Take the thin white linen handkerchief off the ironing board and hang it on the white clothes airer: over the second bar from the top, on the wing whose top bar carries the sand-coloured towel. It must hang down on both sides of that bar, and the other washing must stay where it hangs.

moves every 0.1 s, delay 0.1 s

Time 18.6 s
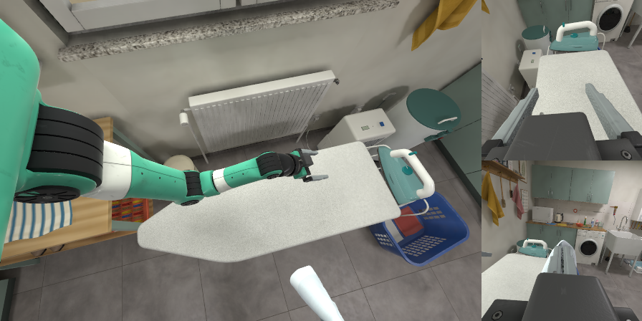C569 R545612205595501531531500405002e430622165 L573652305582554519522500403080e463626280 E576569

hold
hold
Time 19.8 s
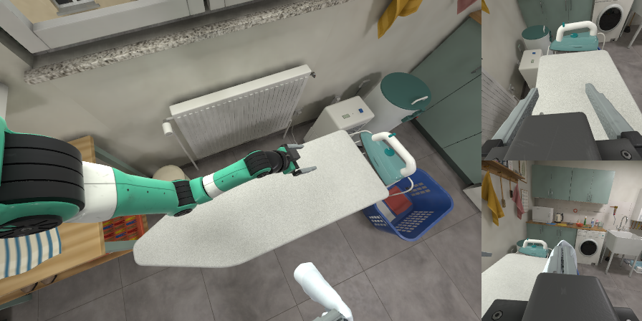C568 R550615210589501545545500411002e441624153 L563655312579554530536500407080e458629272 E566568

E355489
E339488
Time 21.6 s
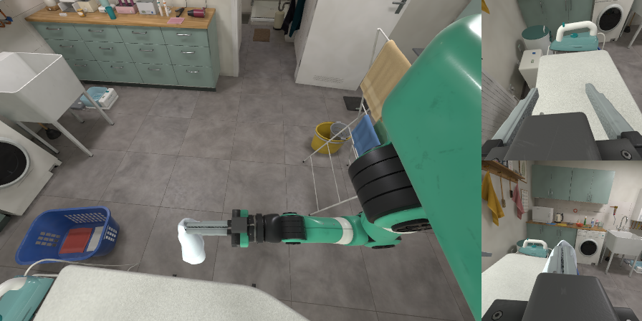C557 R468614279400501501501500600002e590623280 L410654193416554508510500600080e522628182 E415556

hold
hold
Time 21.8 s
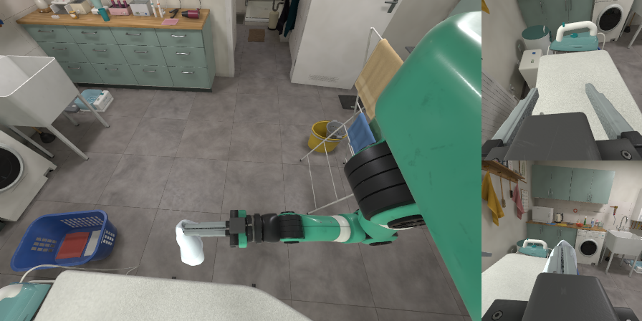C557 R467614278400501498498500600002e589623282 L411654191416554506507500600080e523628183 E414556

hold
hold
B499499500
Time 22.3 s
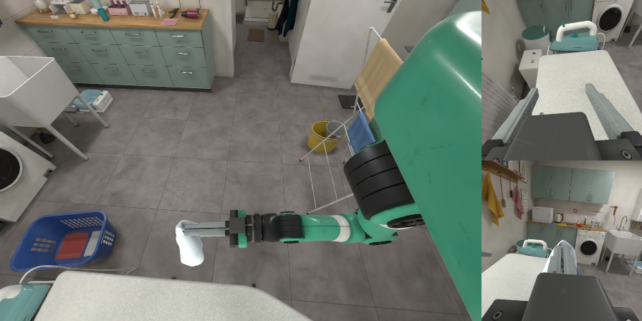C557 R467614278400501498498500600002e589623283 L411654191416554506507500600080e523628183 E414556

B484491493
B479488490
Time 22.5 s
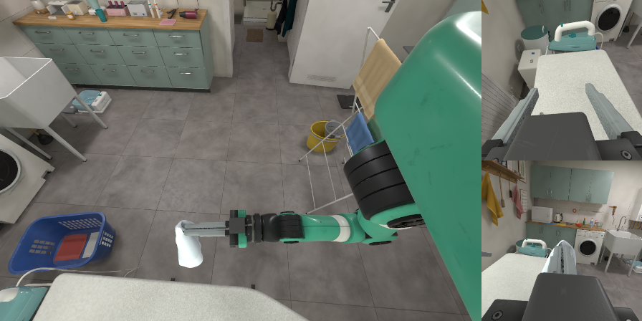C556 R464611276400500497497500600002e586621282 L409651189416554505506500600080e521626181 E414556

B474484488
B468482486
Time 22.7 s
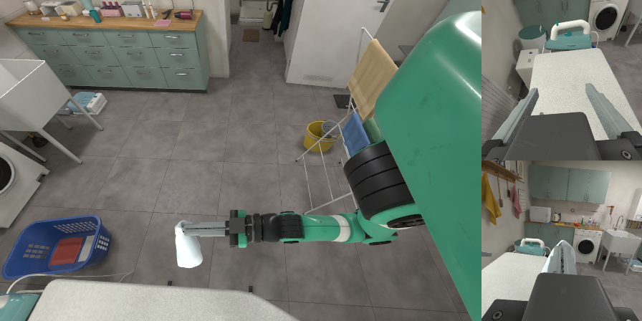C556 R470614279400500498498500600002e591624283 L414654192416554506508500600080e525628183 E414556

B463479484
B458476481
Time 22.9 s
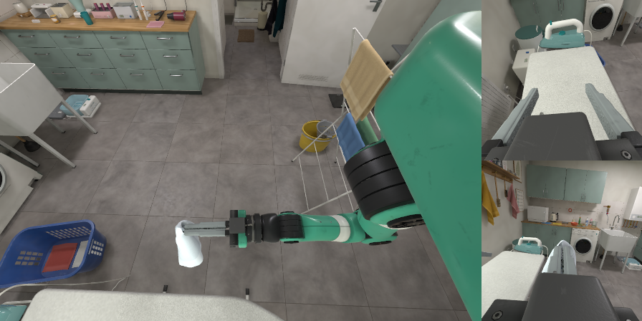C556 R469618277400501500500500600002e589627279 L411658191416554508509500600080e522632180 E414556

B454473479
B450471478
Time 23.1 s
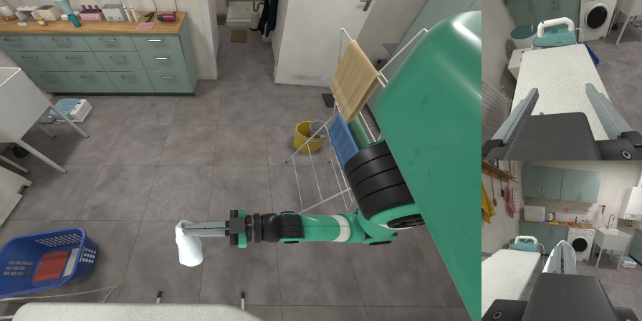C557 R468615279400500499499500600002e587625282 L412655192416554506508500600080e522630182 E414556

B446470476
B443468475
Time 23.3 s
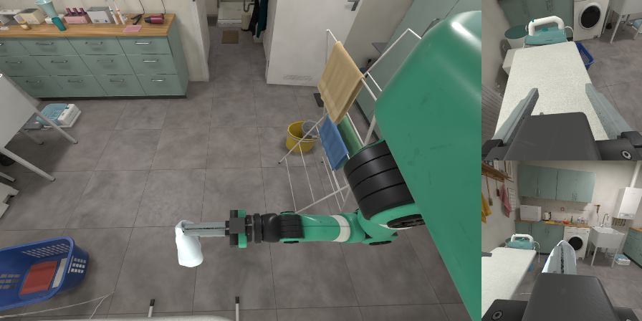C556 R467613278400501498498500600002e586623281 L411653191416554506508500600080e520627181 E414556

B440466473
B437465472
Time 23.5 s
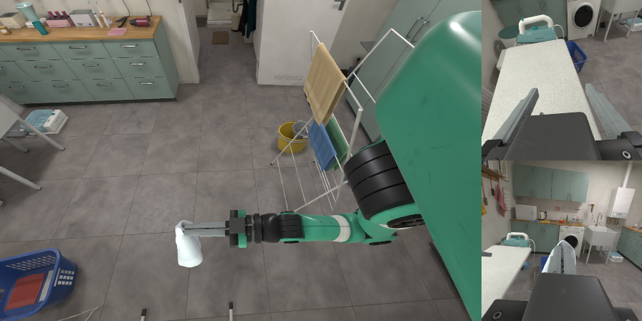C556 R472618283400501499499500600002e590627285 L415658197416554507509500600080e524632185 E414556

B435464471
B433463471
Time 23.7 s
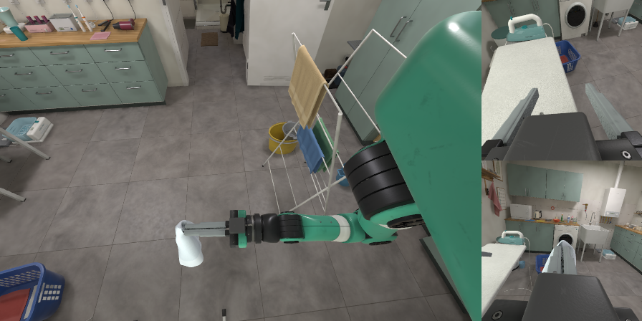C556 R472616279400501499499500600002e590626281 L416656192416554507508500600080e525630181 E414556

B433462470
B432462470
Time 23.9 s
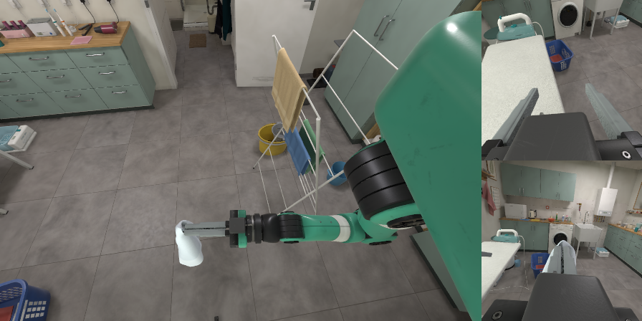C556 R469613279400501499499500600002e587623281 L412653193416554507508500600080e521628181 E414556

B432462470
B432462470
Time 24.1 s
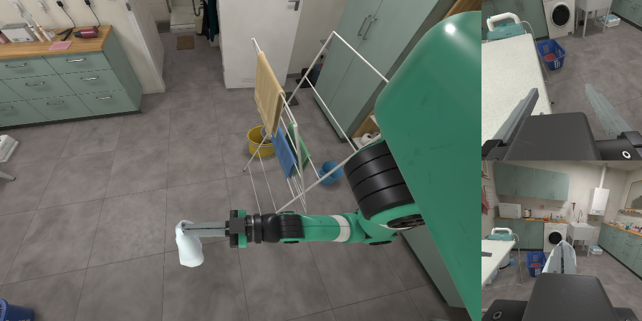C556 R471618279400501499499500600002e589628280 L414658192416554507509500600080e523632181 E414556

B433463470
B435463471
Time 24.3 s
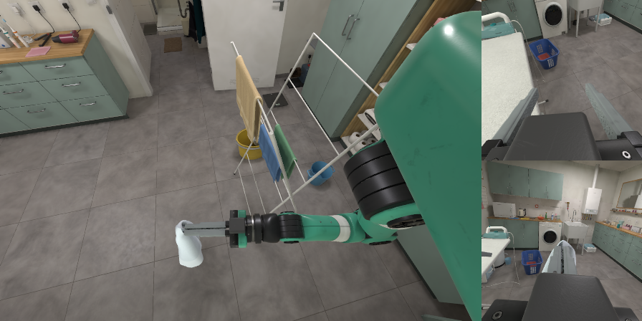C556 R467613277400501499499500600002e585623279 L411653190416554507508500600080e520628179 E414556

B437464472
B439466473
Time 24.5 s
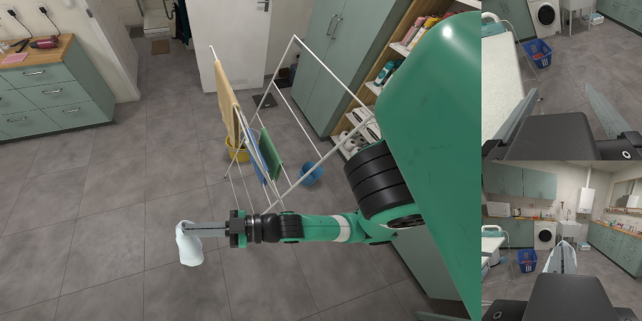C556 R471618281400501498498500600002e589628283 L415658194416554506508500600080e524633183 E414556

B441467474
B444469475
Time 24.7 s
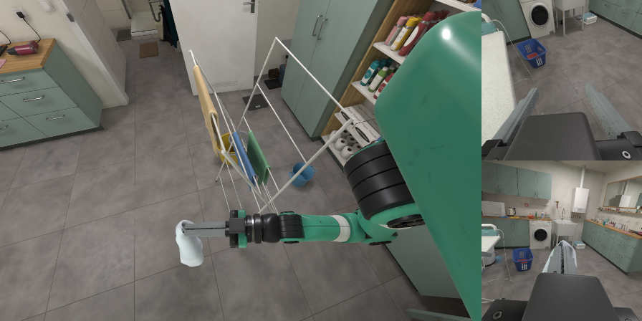C556 R469615277400501499499500600002e588624279 L412655191416554507509500600080e522629180 E414556

B448471477
B453473479
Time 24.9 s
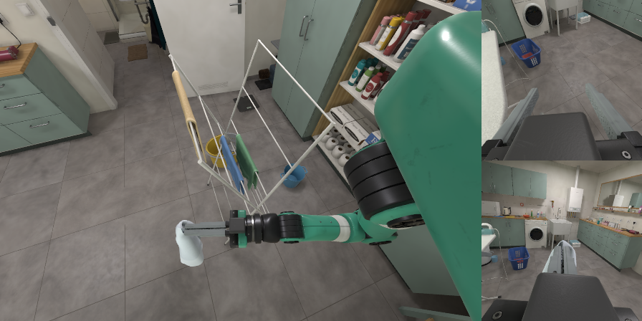C556 R469614280400501500500500600002e588624281 L411654194416554508509500600080e521629182 E414556

B457475481
B462478483
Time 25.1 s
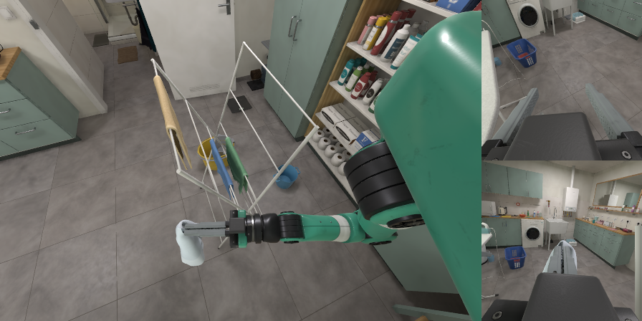C557 R469617278400501499499500600002e589627280 L413657191416554507508500600080e523632181 E414556

B467481485
B472484487
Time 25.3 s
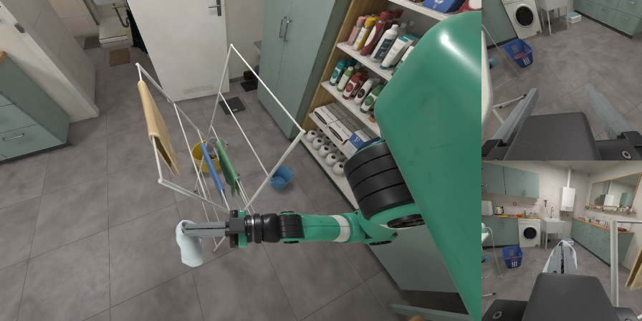C556 R468614276400501498498500600002e588624280 L412654190416554506507500600080e522628180 E414556

B477486490
B482490492
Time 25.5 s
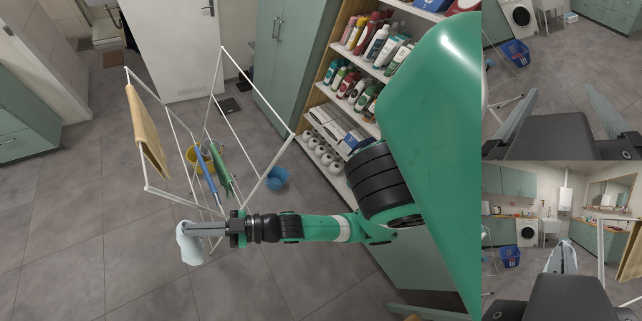C557 R464618276400501498498500600002e585628281 L409659189416554506507500600080e520633180 E414556

B488493495
B494496497
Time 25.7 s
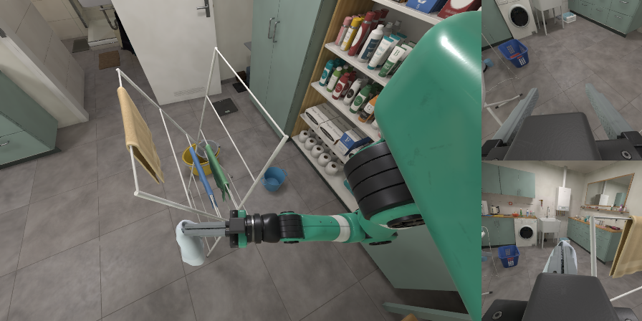C556 R468617277400501498498500600002e590626281 L412657190416554506508500600080e524631181 E414556

hold
hold
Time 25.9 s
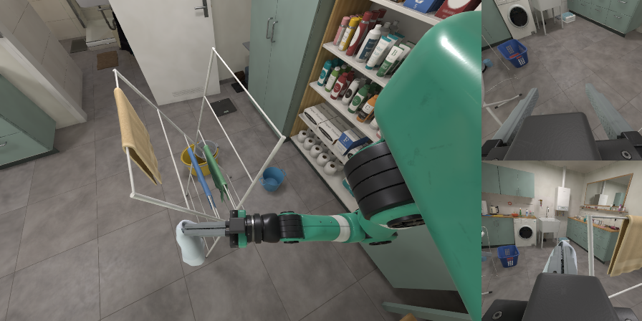C556 R467615275400501498498500600002e589625280 L411655188416554506507500600080e523629180 E414556

hold
hold
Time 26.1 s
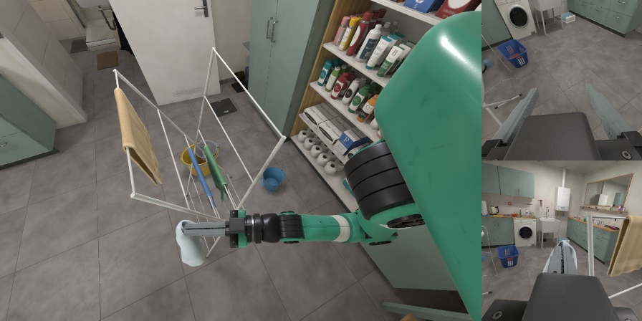C556 R467615275400501498498500600002e589625280 L411655188416554506507500600080e523629180 E414556

hold
R500500500
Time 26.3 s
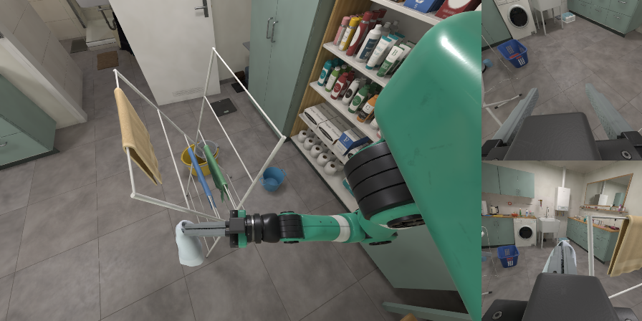C556 R467615275400501498498500600002e589625280 L411655188416554506507500600080e523629180 E414556

hold
hold
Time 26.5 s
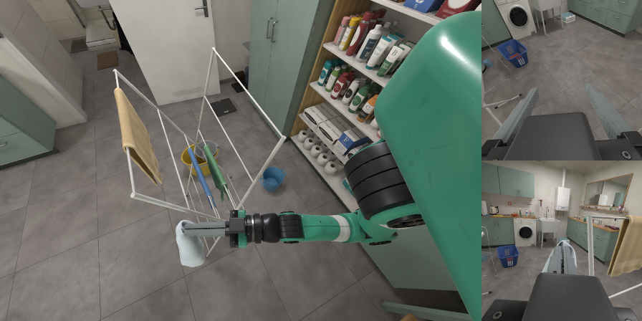C556 R467615275400501498498500600002e589625280 L411655188416554506507500600080e523629180 E414556

hold
hold
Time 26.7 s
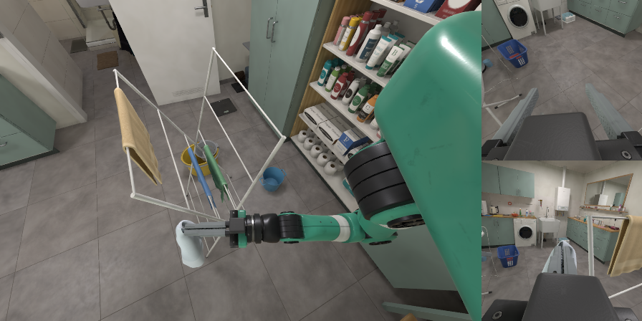C556 R467615275400501498498500600002e589625280 L411655188416554506507500600080e523629180 E414556

hold
hold
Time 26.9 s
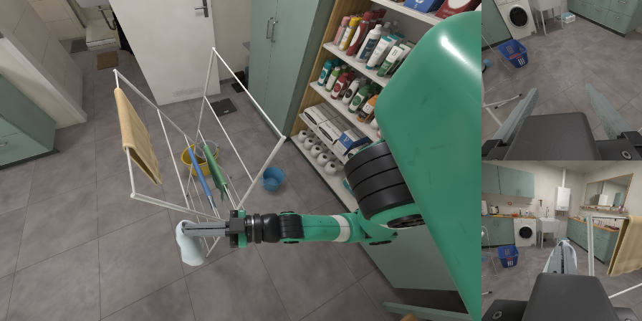C556 R467615275400501498498500600002e589625280 L411655188416554506507500600080e523629180 E414556

hold
hold
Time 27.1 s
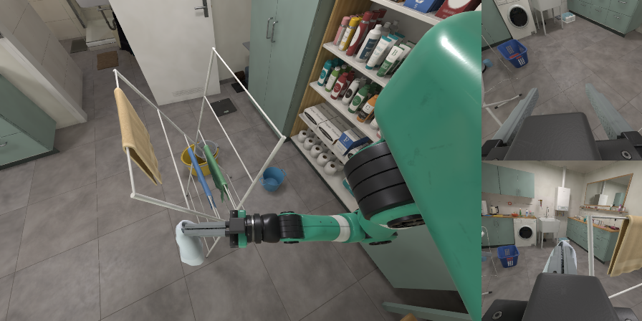C556 R467615275400501498498500600002e589625280 L411655188416554506507500600080e523629180 E414556

hold
hold
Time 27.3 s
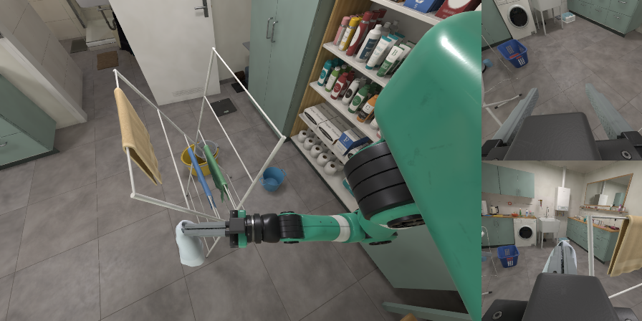C556 R467615275400501498498500600002e589625280 L411655188416554506507500600080e523629180 E414556

hold
hold
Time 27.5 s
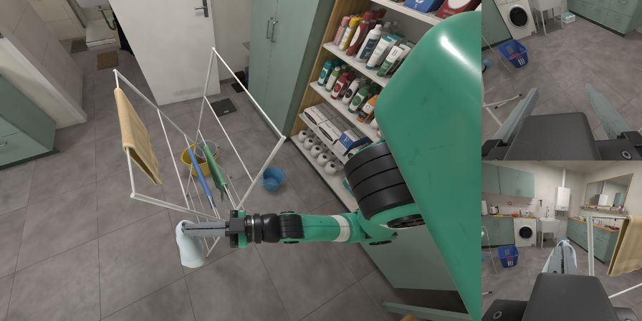C556 R467615275400501498498500600002e589625280 L411655188416554506507500600080e523629180 E414556

R503495511502502502500
R506489523504504504500
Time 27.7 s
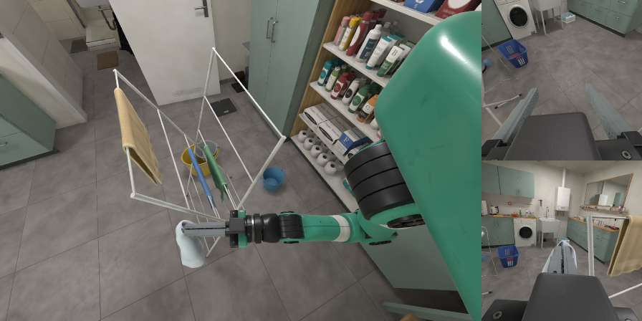C556 R467615275400501498498500600002e589625280 L411655188416554506507500600080e523629180 E414556

R508485532506506506500
R509484535506506507500
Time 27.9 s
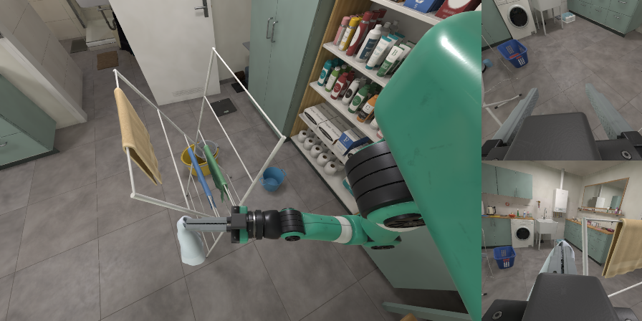C556 R468613279400498500500497600002e590624278 L411655188416554506507500600080e523629180 E414556

R509483535506506508500
R511480540507507509500
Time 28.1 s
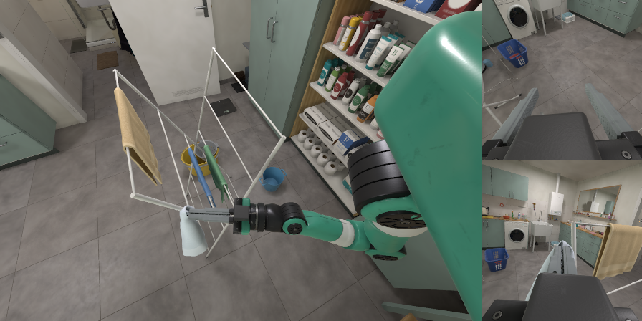C556 R469611285400495504504494600002e590624272 L411655188416554506507500600080e523629180 E414556

R513474548509509511500
R513469555511510512500
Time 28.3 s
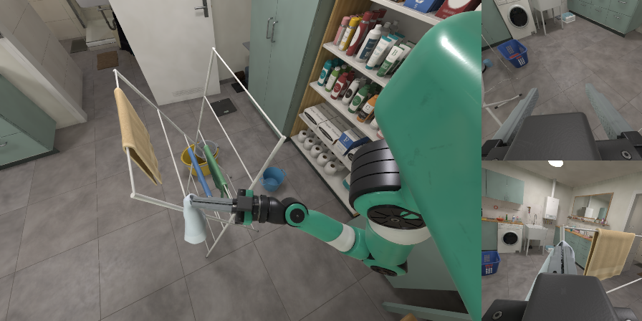C556 R471607292401489507508490599002e588624264 L411655188416554506507500600080e523629180 E414556

R511465558512510512500
R500465555512509508500
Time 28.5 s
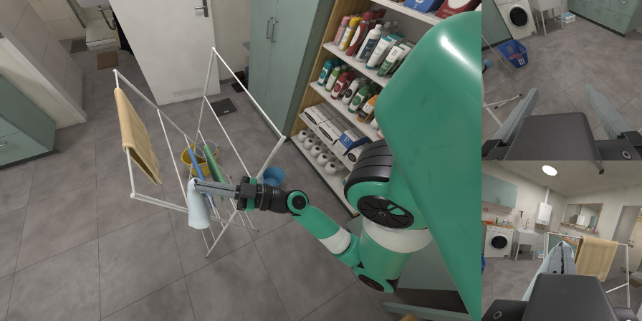C556 R473602302402482512515484598002e582625257 L411655188416554506507500600080e523629180 E414556

R483464547511506503500
R467464539510504498500
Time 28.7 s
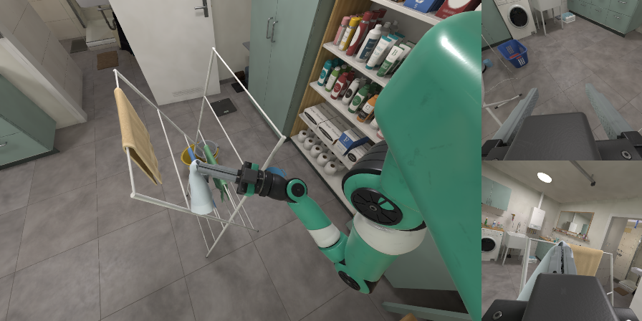C556 R473596311404476515521478595002e573628257 L411655188416554506507500600080e523629180 E414556

R459463535509503496500
R455467528508501496500
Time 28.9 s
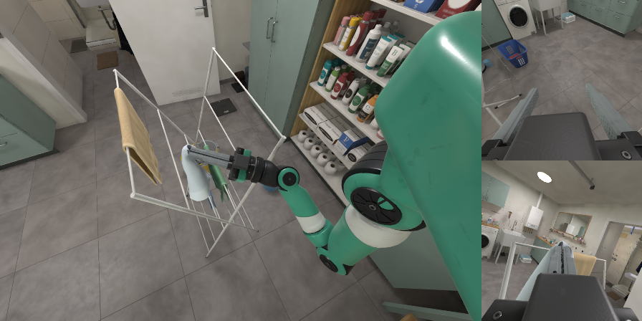C556 R467589318404476515522471593002e564631266 L411655188416554506507500600080e523629180 E414556

R451474517507498496500
R447483505505494497500
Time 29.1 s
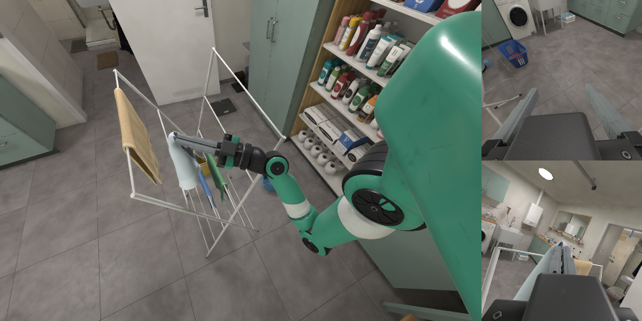C556 R459584323404478514521466592002e555633277 L411655188416554506507500600080e523629180 E414556

R445491494504491497500
R444496489503489498500
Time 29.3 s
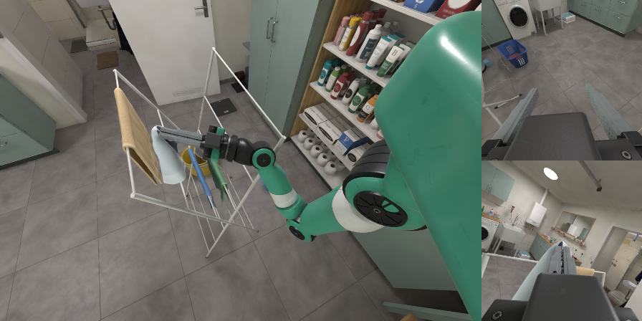C556 R450581324403479510517463591002e547633285 L411655188416554506507500600080e523629180 E414556

R444499485503488498500
R453509487503490496500
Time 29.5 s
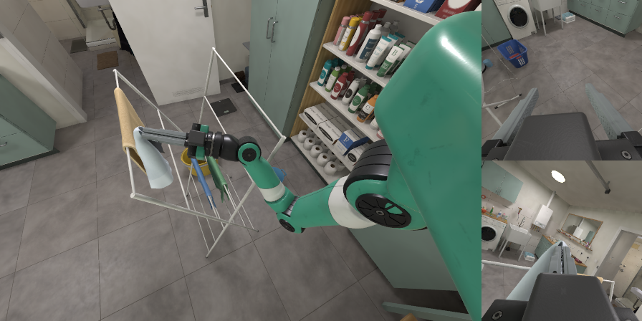C556 R440580322402480503511461591002e540631290 L411655188416554506507500600080e523629180 E414556

R470525492502493494500
R489542498501498491500
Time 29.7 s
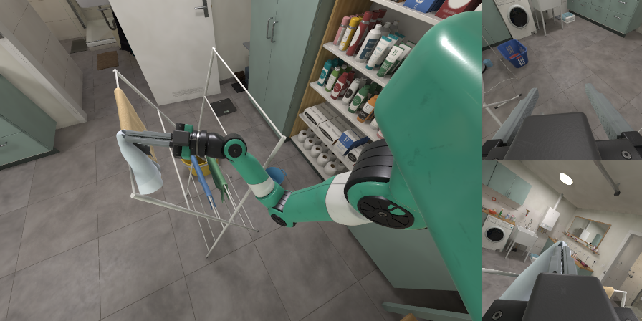C556 R432581320402482497504459591002e534629293 L411655188416554506507500600080e523629180 E414556

R502552502501501490500
R507555503501503489500
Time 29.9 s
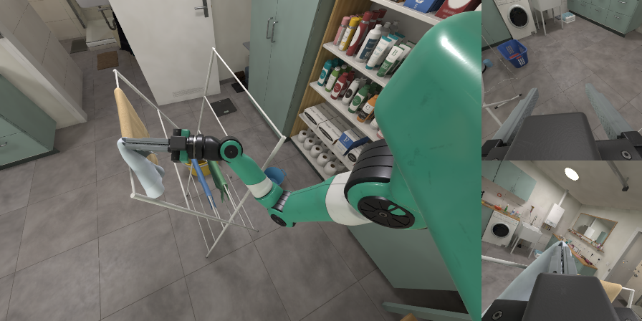C556 R431589320401487495501458591002e533629293 L411655188416554506507500600080e523629180 E414556

R507557503500503487500
R505559502500504485500
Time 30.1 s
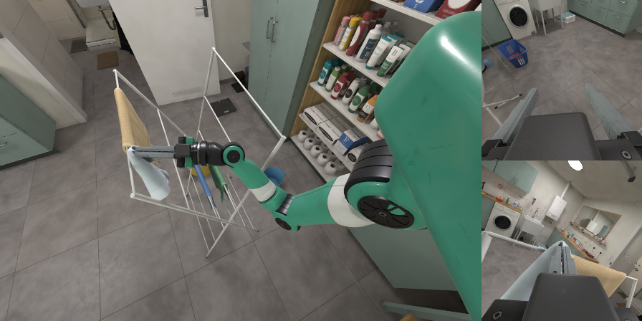C556 R432598321400493497500458591002e537630291 L411655188416554506507500600080e523629180 E414556

R503560502500504484500
R506557503500506485500
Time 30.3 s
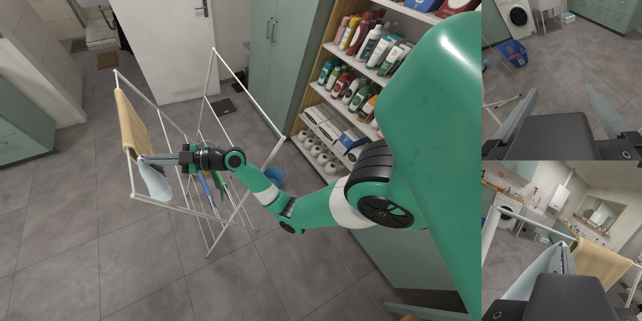C556 R433609321400502500499458591002e540631289 L411655188416554506507500600080e523629180 E414556

R513550506499509485500
R525538512499513487500
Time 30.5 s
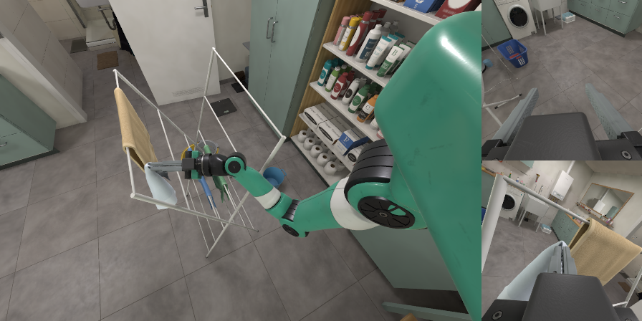C556 R434619321401511503498458591002e542632287 L411655188416554506507500600080e523629180 E414556

R536523518499517490500
R543514521499519492500
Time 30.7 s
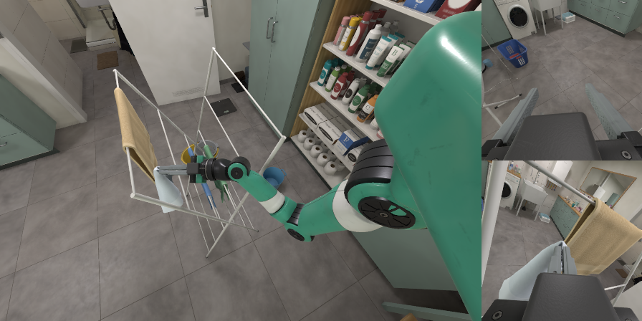C556 R438625324402519511502459591002e545632285 L411655188416554506507500600080e523629180 E414556

R545509522499520494500
R542513520498521494500
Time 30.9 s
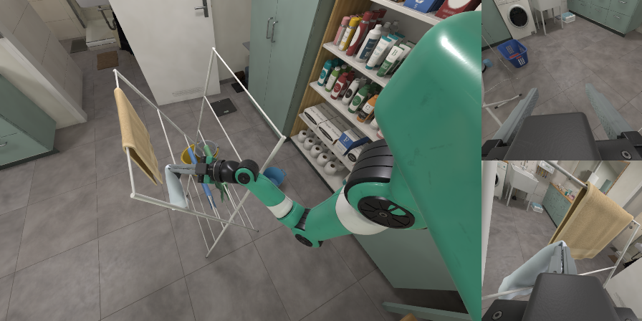C556 R446627327405524522511459591002e550633281 L411655188416554506507500600080e523629180 E414556

R535519518497521494500
R529525515496521493500
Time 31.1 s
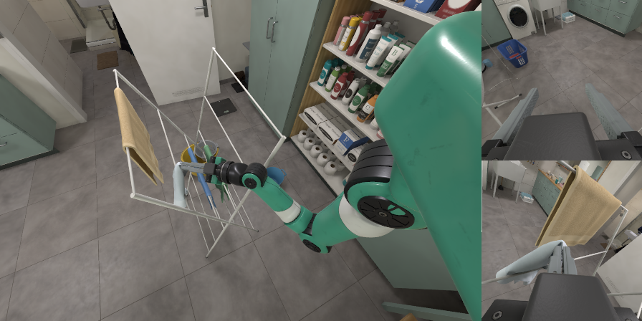C556 R453630331410527533520460589002e555633278 L411655188416554506507500600080e523629180 E414556

R526527514496521493500
R526529513496521493500
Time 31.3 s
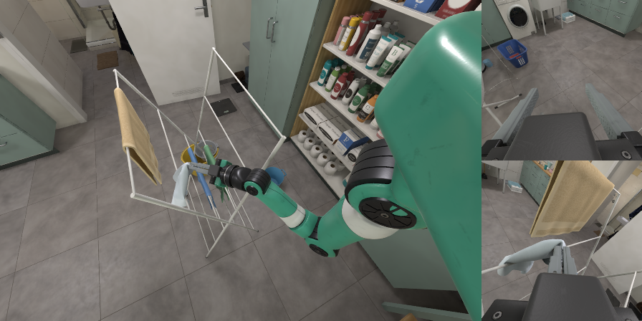C556 R458634333416532543530461587002e558633275 L411655188416554506507500600080e523629180 E414556

R525532512496520493500
R521539510495519493500
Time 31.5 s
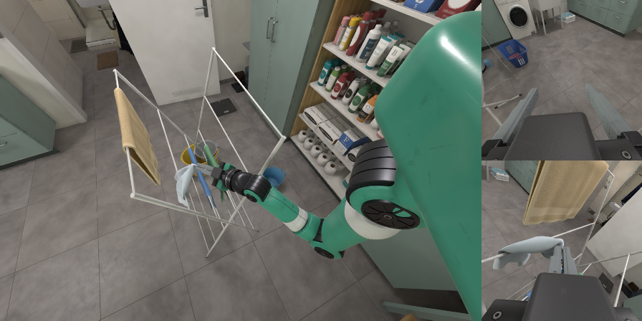C556 R463639336423536552539462584002e561633274 L411655188416554506507500600080e523629180 E414556

R515550507494518492500
R508558504493514491500
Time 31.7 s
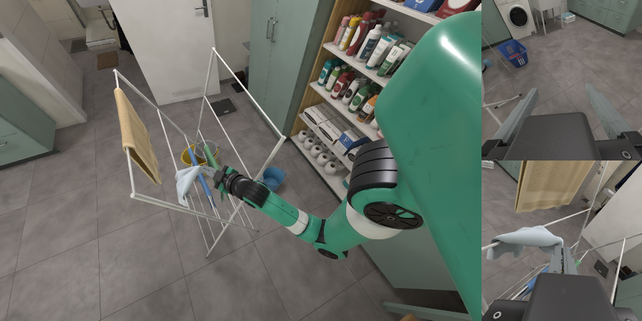C556 R466646337431541559546462580002e563633274 L411655188416554506507500600080e523629180 E414556

R500561500492510491500
R492558496491504490500
